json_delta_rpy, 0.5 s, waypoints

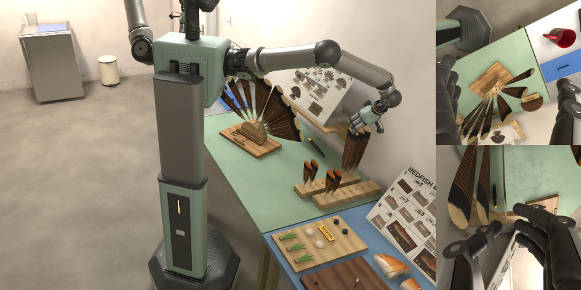R 176 -740 342, 41 36 -84, -64 77 2, 15, tips 0 -17 145, 23 15 146, 0 15 146, -23 16 147. L 479 198 563, 0 0 -100, 99 16 0, 126, tips 0 76 145, 23 -74 147, 0 -74 147, -23 -74 147. Base. Camera -1320 -554 1120, 80 25 -54, 31 -95 1

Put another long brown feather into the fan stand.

{"right": {"position": {"x": 0.6, "y": 0.4, "z": -25.2}, "grip": 0.11, "thumb": {"thumb_x": 0.0, "thumb_y": -0.2, "thumb_z": 0.1}, "index": {"index_x": 0.0, "index_y": -0.1, "index_z": 0.0}, "middle": {"middle_x": 0.0, "middle_y": 0.3, "middle_z": 0.1}, "ring": {"ring_x": 0.0, "ring_y": -0.1, "ring_z": 0.0}}, "left": {"position": {"x": -0.3, "y": 0.2, "z": 0.0}}, "base": {"forward": -0.1, "left": 0.0, "turn_left": 0.0}}
